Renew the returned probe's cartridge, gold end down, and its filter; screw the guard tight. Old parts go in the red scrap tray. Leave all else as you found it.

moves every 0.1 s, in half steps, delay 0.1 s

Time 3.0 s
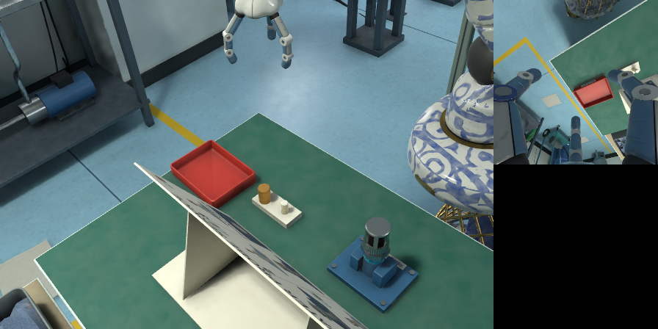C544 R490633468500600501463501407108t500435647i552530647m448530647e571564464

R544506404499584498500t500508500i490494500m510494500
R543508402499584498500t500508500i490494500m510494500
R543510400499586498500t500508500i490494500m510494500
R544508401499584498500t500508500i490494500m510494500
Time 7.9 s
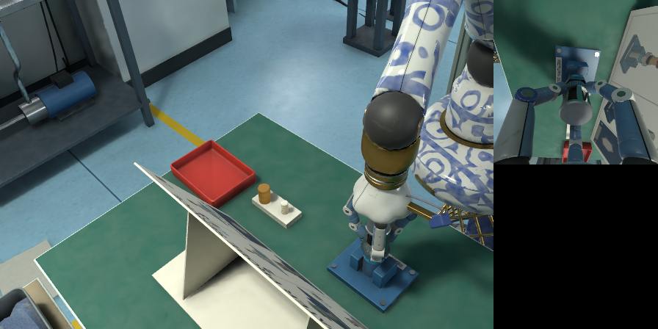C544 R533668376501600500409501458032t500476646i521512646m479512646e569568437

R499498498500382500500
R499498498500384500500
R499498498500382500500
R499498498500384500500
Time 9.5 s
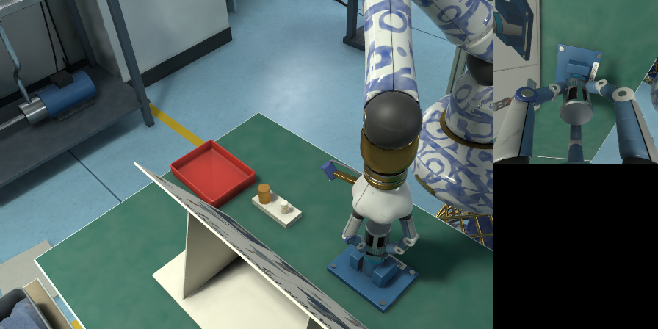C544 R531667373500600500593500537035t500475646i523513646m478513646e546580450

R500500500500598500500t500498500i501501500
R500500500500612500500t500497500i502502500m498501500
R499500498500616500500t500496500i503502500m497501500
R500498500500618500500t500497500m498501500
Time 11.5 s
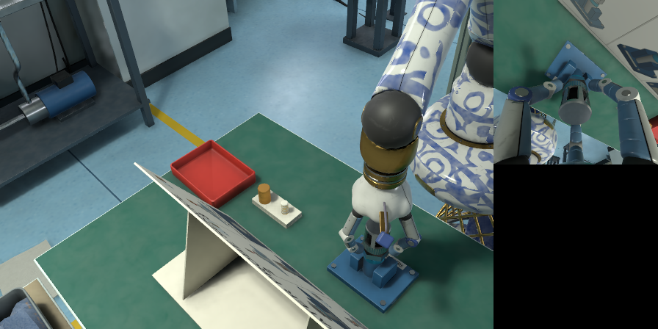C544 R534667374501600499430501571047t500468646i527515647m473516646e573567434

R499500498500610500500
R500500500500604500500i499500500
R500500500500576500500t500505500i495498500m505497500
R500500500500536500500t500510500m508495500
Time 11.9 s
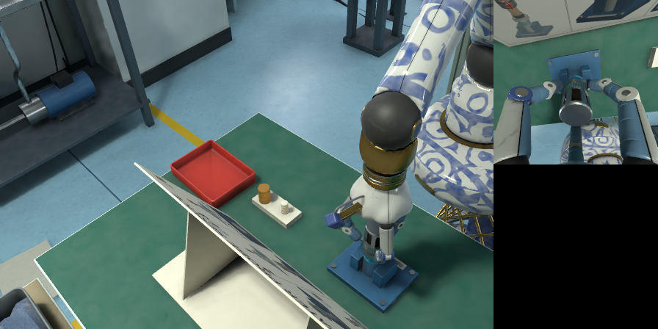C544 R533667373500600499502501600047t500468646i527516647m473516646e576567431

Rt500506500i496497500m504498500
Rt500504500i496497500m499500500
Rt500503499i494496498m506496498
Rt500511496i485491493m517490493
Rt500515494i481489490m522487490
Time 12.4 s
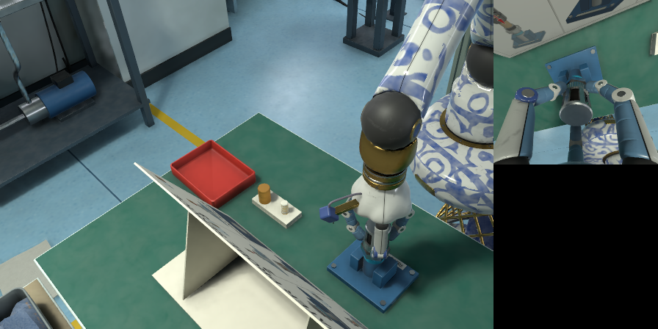C544 R533667373500600499512501599036t500475646i522513647m476514647e577567431

R500498500500474500500t500514494e492500509
R500498500500434500500m520489490
R498498501498402501500
R500498500498388501500t500516493i480489490m522488489
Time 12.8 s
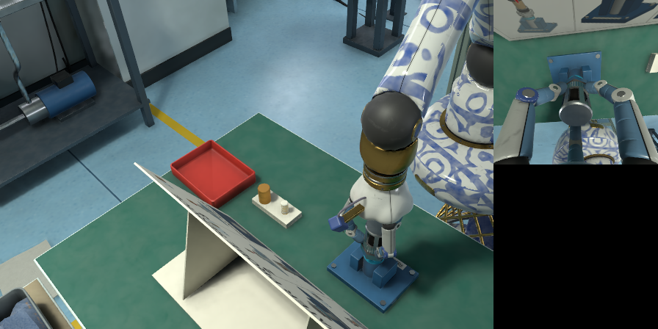C544 R533667373501600499478501598033t500476646i521512646m477513646e575567432

R500498500500384500500t500518491i478487487m525486486
R498500501500382500500t500520490i475486485m527485484
R498498501500382500500
R498498501500384500500i476487486m527486485
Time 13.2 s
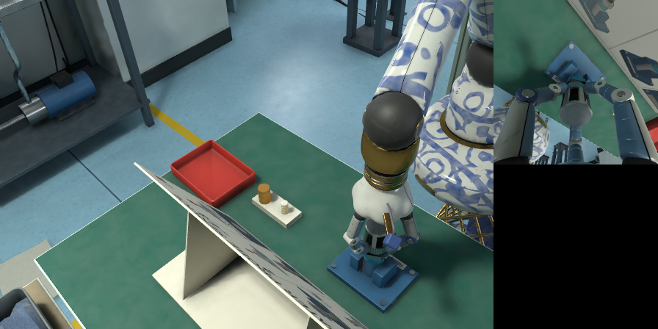C544 R534667374501600500411501545033t500476646i521512646m477512646e573568434

R498498501500384500500
R498498501500384500500e479504518
R496498501500382500500
R496498501500382500500
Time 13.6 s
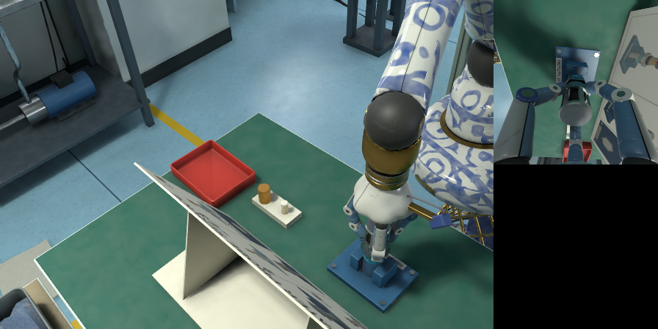C544 R533667376501600501409501458033t500476646i521512646m478512646e569568437

R497498500500382500500
R497498500500382500500
R497498500499384498500
R496498498499384498500
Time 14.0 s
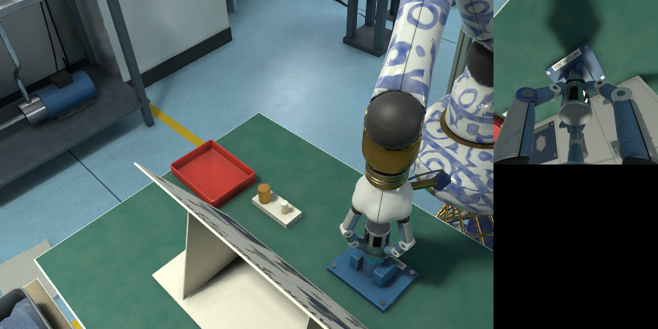C544 R532667376500600501476501403033t500476646i521511646m478513646e565569440

R496498498500384500500i474488486m525485486e470512521
R497498497500382500500
R499498498500382500500
R499498498498382501500
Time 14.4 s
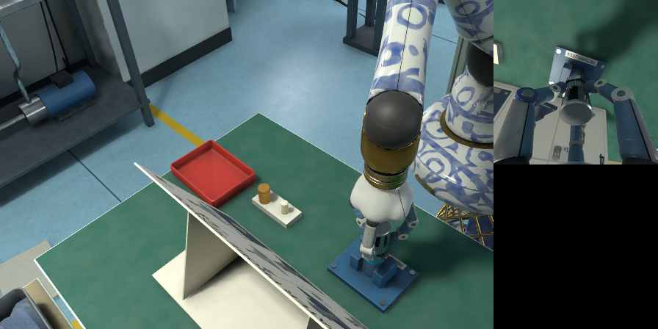C544 R531667375500600501561501421033t500476646i522511646m479513646e558572444

R499498498500384500500
R499498498500382500500e462526520
R500498497500386500500
R500498497500394500500t500519491i475488486m523485487
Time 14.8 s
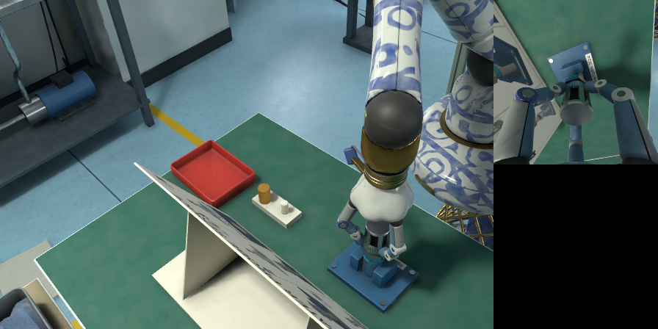C544 R531667373499600500600501497033t500477646i522512646m479513646e552576448

R502498499500426500500t500509497i487494495m512492495
R500498500t500499500i500499500m501500500
R500498500500524500500t500499500i501500500m500501500
R500500500500570500500t500498500i502500500m499501500
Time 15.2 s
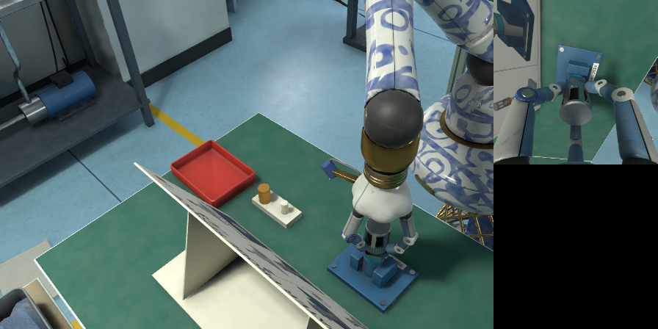C544 R531667373499600500593501537035t500475646i523512647m477514647e547579450

R500500500500598500500t500498500i501501500
R500500500500612500500t500497500i502502500m497501500
R500500500500614500500t500495500i503504500m496501500
R500498500500614500500t500496500e527484485
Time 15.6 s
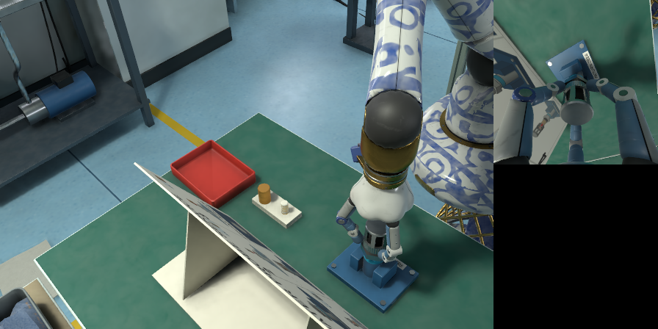C544 R530667374499600500593501463041t500472646i525513647m476515647e553575447

R500498500500616500500
R500500500500616500500
R500500500500616500500
R500498500500614500500
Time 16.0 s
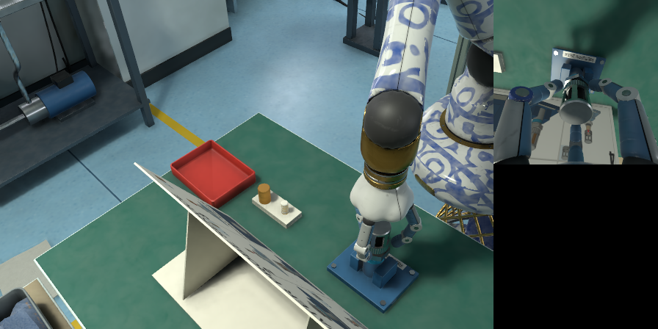C544 R531667375500600501530501404047t500469646i527516647m473516647e560571443

R500498500500614500500
R500500500500616500500
R500500500500616500500
R501500502500616500500
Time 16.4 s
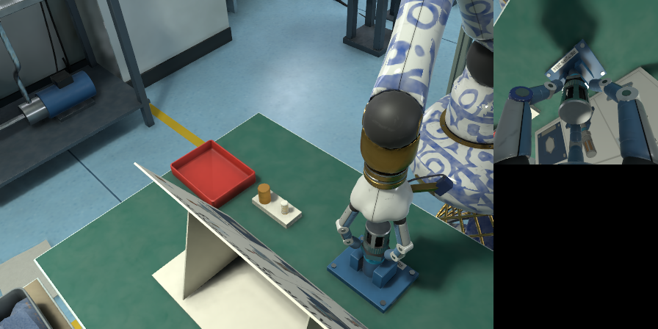C544 R532667376500600501445501417047t500469646i528516647m473516647e565569440

R501498502500616500500e516494491
R500498500500614500500
R500500500500614500500
R502500499500616500500
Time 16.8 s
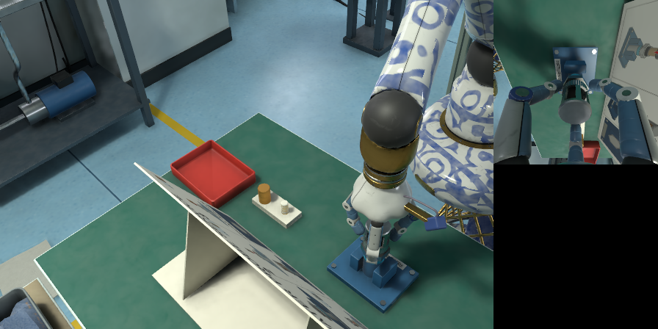C544 R533667375501600500400501490047t500469646i528516647m473516647e569568437

R500498500500616500500
R500498500500618500500
R500500500501616502500
R500500500501614502500
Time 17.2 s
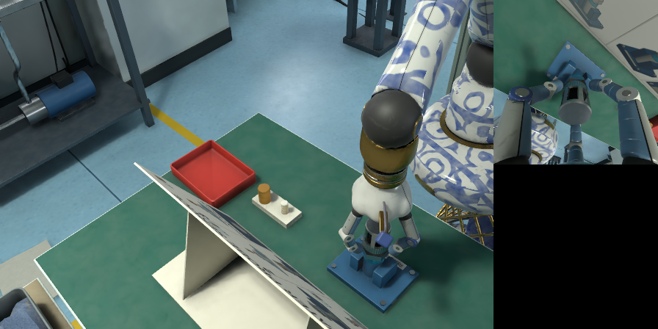C544 R534667374501600499430501572047t500469646i528516647m473516647e573567434

R500500500500610500500
R501500502500604500500i499499500m501499500
R500500500500576500500t500504501i495497500m505497500
R499498498500536500500e498500501
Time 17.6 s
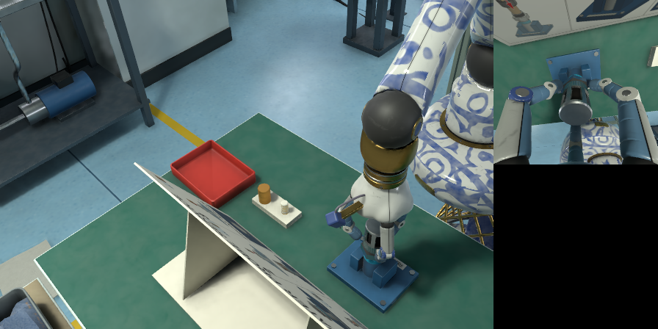C544 R533667373500600499503501600047t500469646i527516647m473515647e576567431

Rt500505500i495497500m505497500
Rt500506500i495497500m502499500
Rt500504498i495497498m506497498
Rt500510496i487493494m514492494
Rt500513494i483490491m519489491
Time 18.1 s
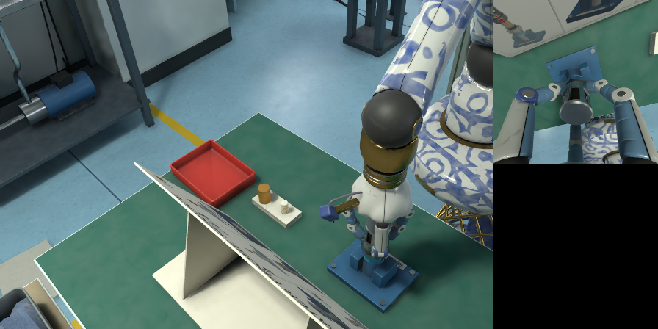C544 R533667373500600499512501599036t500475647i522513647m476513647e576567431

R500500500500474500500i483490491m519489490
R500500500500434500500t500514494i481489490m521489489
R500498500498402501500
R500498500498388501500t500517492i478488488m524487487
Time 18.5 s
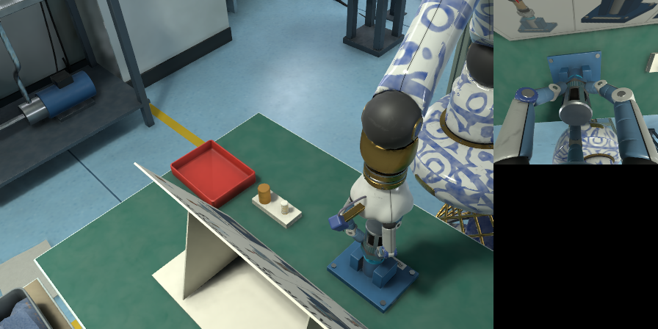C544 R533667373501600499479501598033t500476646i521512646m477512646e575567432

R500500500500384500500t500519491i476486486m526486485
R500498500500382500500i475486485m527486484
R498498501500382500500
R498498501500382500500m527486485
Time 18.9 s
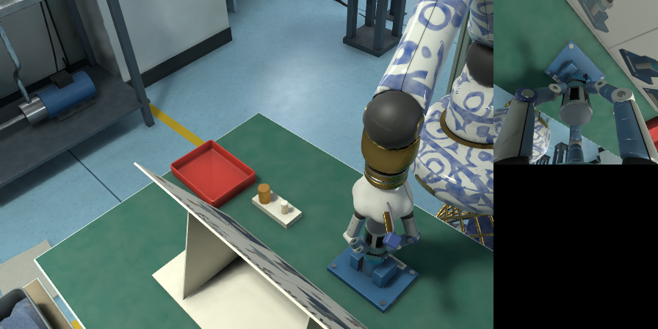C544 R534667374501600500411501545033t500476646i521512646m478512646e573567434

R498498501500382500500e479504515
R498498501500380500500
R497498500500384500500
R499498498500384500500
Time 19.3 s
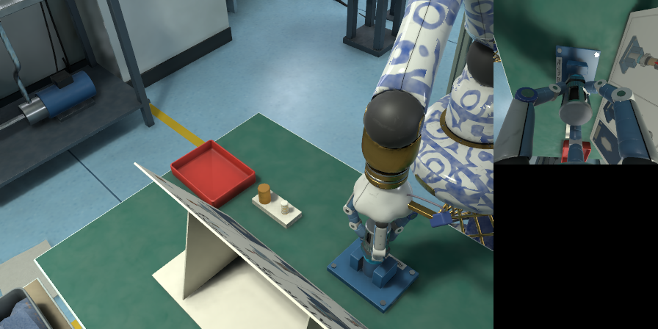C544 R533667376501600500409501458033t500476646i521511646m478512646e569568437

R499498498500384500500
R497498500500384500500
R497498500500382500500e473510518
R497498500500382500500
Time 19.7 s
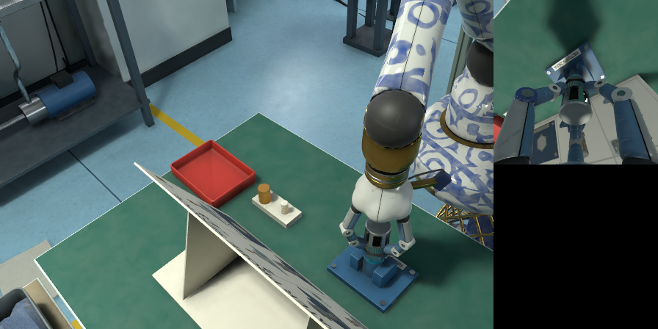C544 R532667376500600501476501403033t500476646i522511646m479512646e565569440

R497498500500384500500
R499498498500382500500
R499498498500384500500
R499498498500384500500i474488485m525485485e465520520
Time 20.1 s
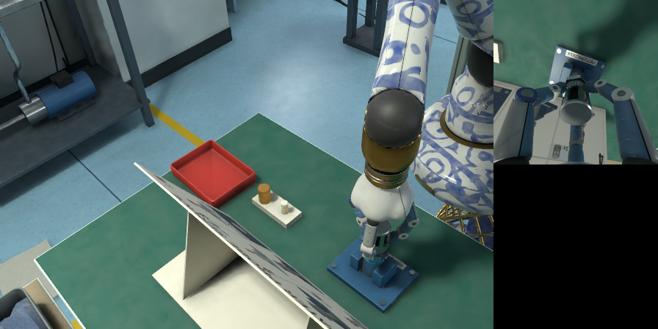C544 R531667375499600501561501421033t500476646i522511646m479513646e559571444

R499498498500382500500
R499498498499384498500
R499498498500388500500
R499498498500394500500i475488486m524485486
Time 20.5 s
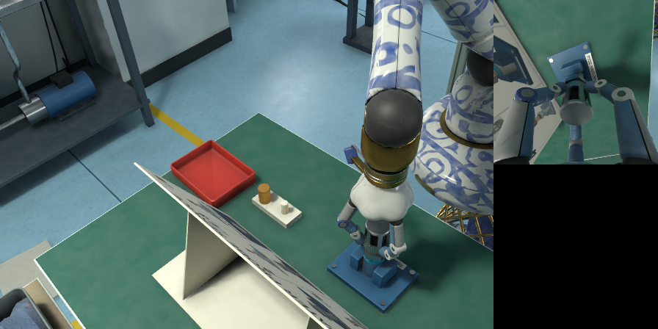C544 R531667373499600500600501497033t500476646i522512646m479513646e552576448

R499498498500426500500t500509497i487494495m512493495
Rt500499500i500499500m501500500
R500498500500524500500i501500500m500501500
R502498499500570500500t500498500i501500500m499500500
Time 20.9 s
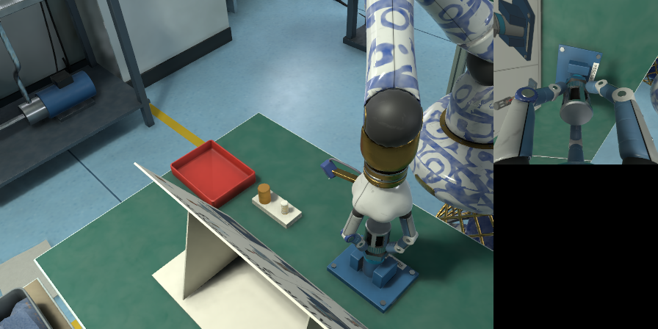C544 R531667373499600500593501537036t500475646i523513647m477514647e547579450

R502500499500598500500t500498500i501501500m499500500
R501500502500612500500t500497500i502502500m497500500
R501500502500616500500t500496499i502502499m497501499e529482485
R500500500500616500500t500497500
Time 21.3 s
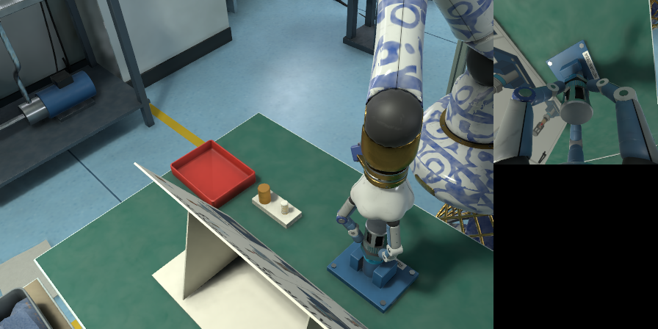C544 R530667374499600500593501463040t500472646i525514647m476514647e554575447

R499500498500616500500i502501500m498501500
R500498500500616500500t500499501
R500498500500614500500t500499501i501501501
R500498500500616500500
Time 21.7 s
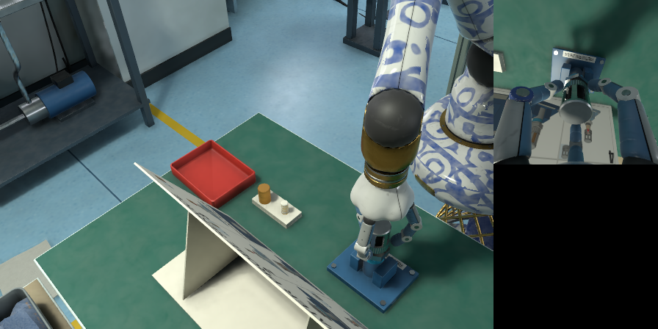C544 R531667375500600501530501405045t500470646i527515646m473515646e560571443

R500500500500616500500t500499500i500501500
R501500502500616500500
R501500502500616500500
R500500500500616500500e515494490
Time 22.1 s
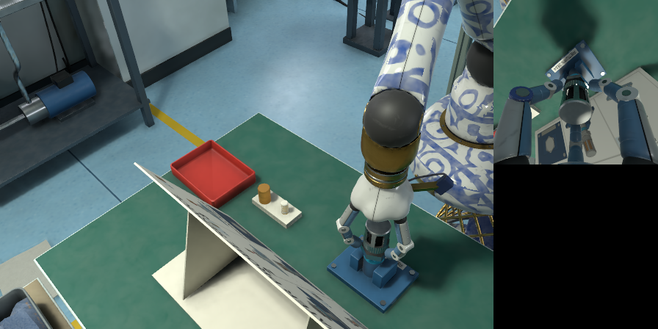C544 R532667376500600501445501417047t500469647i527516647m473515647e566569440

R500500500500616500500
R498500501500616500500
R500498500500618500500
R500498500500616500500
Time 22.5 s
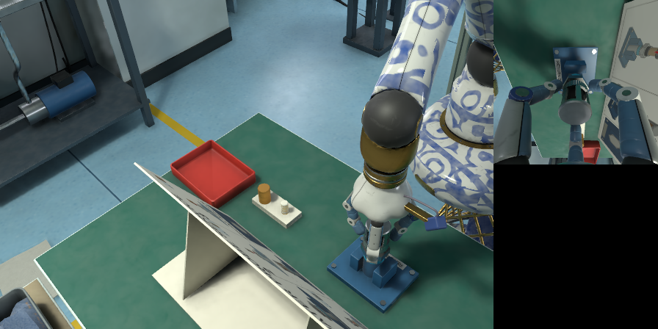C544 R533667376501600500401501490047t500468646i527516647m473515647e570568437

R500500500500616500500
R500500500500616500500
R500500500501618502500
R501500502501618502500
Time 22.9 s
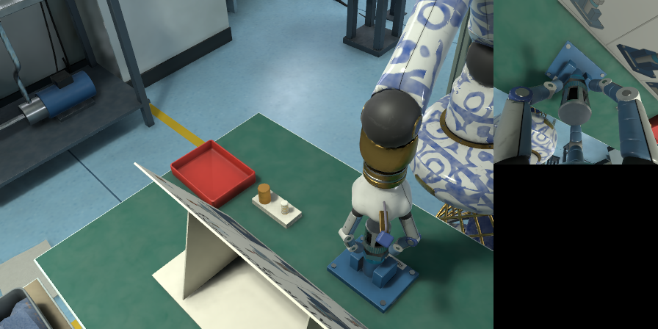C544 R534667374501600499429501571047t500468646i527516647m473515647e573567434

R500500500500612500500
R500498500500602500500e507498496
R500498500500576500500t500505500i496498500m504498500
R498500501501536502500
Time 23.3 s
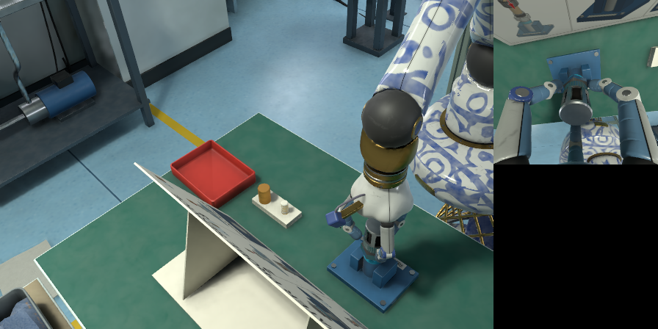C544 R533667373501600499503501600047t500469646i527516647m473515647e576567432

R500500500501510502500t500505500i496498500m504498500
R500500500500502500500t500505500i496497500m504497500
Rt500505500i496497500m499500500
R500500500t500501500i498499500m501499500
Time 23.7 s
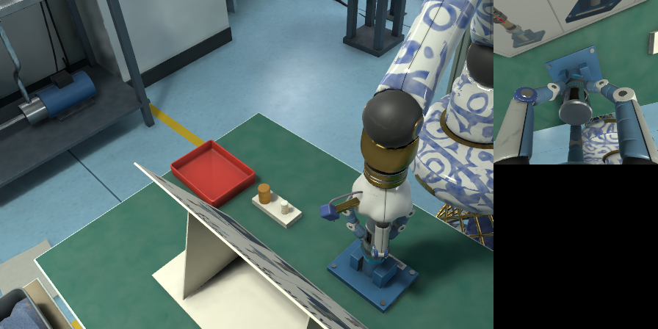C544 R533667373500600500512500599037t500474647i523513647m476514647e576567431

Rt500508497i490494496m512493495
R500500500500472500500t500514494i483490492m520489491
R500500500500432500500t500515493i482489490m520488490
R500498500500404500500i483490491m519489491
R500498500500388500500t500516493i481489489m521488489
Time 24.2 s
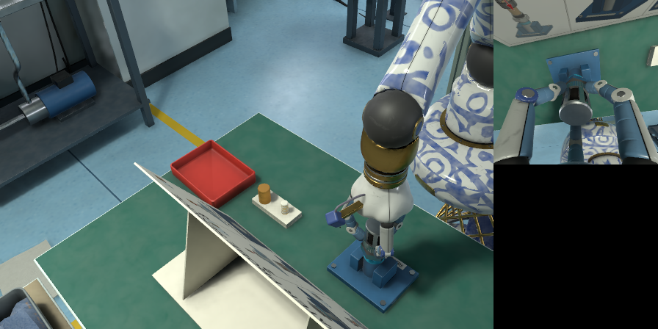C544 R533667373500600500488500599034t500476646i521512646m478513646e576567432

R500498500500382500500t500518491i478487487m524487486
R500498500499384498500t500521490i476486485m527485484
R500498500499384498500
R500498500500384500500
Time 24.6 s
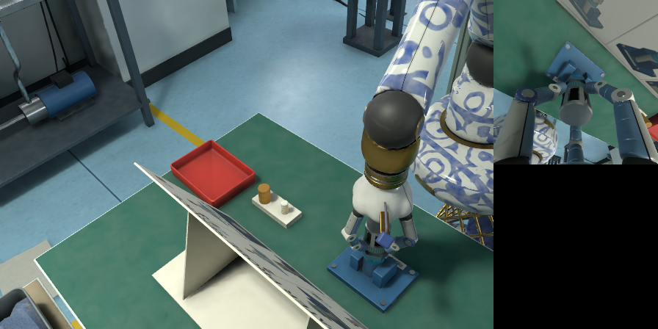C544 R534667374501600500416501555033t500476646i520512646m478513646e573567434

R500496500500382500500e480504517
R498496501500382500500
R498498501500384500500
R497498500500382500500
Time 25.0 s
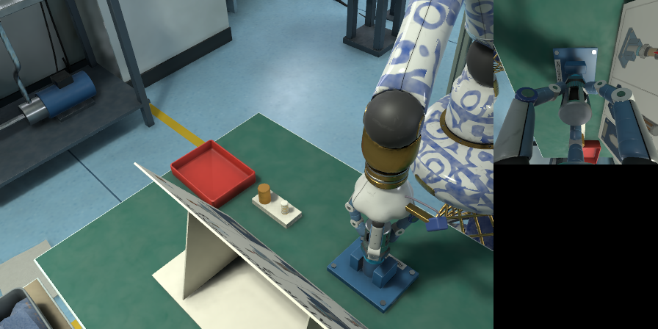C544 R533667376501600501405501469033t500476646i521512646m478512646e569568437

R497498500499384498500
R497498500499384498500
R497498500500382500500
R499498498500382500500e473510518
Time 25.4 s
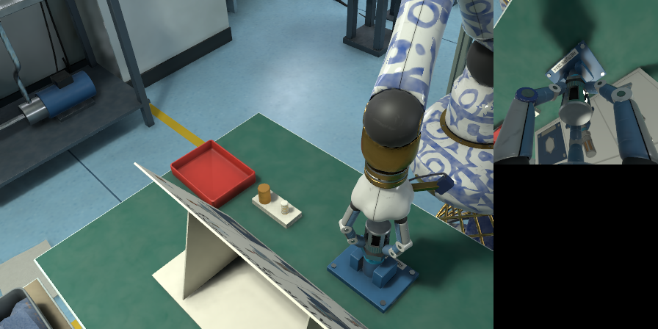C544 R532667376501600501465501406033t500476646i521512646m479513646e565569440

R499498498500382500500m525485485
R499498498500382500500
R499498498500384500500
R499498498500384500500
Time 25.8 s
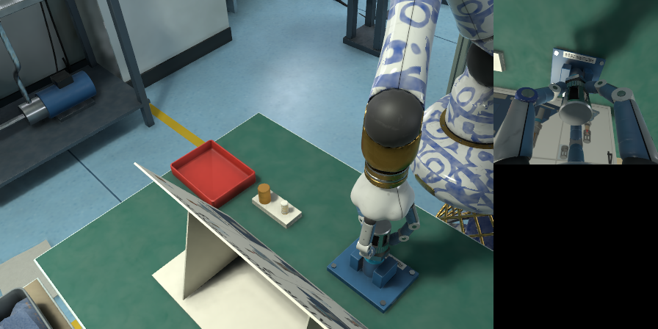C544 R531667375500600501552501414033t500476646i521512646m479513646e559571444

R499496498500384500500e466520522
R499498498499382498500
R499498498499388498500
R502496499500394500500t500519491i475487486m523485486
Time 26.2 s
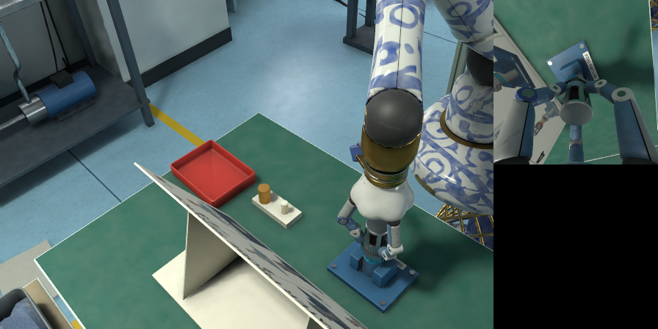C544 R531667374500600500599501487033t500476646i522512646m479513646e552576448

R502496499500428500500t500509497i487493495m512492495
Rt500500499i500500501m501500500
R500498500500524500500t500499500i501500500m500501500
R500498500500568500500t500499500i501500500m499501500
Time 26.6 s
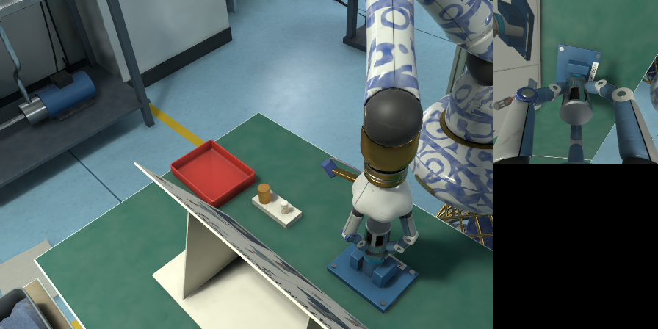C544 R531666373500600500592500539035t500475646i522513647m478514647e548579450

R500500500500596500500t500498500i501501499m498500499
R500500500500610500500t500497500i502502499m497501499
R500500500500616500500t500496499i502503499m496501499e530482482
R500498500500616500500t500497500m498501500
